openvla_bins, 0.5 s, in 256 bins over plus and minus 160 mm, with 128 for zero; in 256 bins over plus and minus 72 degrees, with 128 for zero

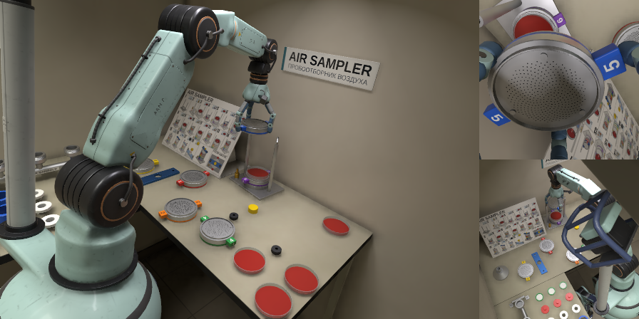R 45 -122 1015, -11 89 43, -94 -24 25, 111, tips 0 -63 148, 55 32 147, -55 32 148. Base. Camera 586, 10 -89 -43

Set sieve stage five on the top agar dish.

152 136 142 128 129 128 173 128 128 128 128 128 128 128 128 128 128 128 128
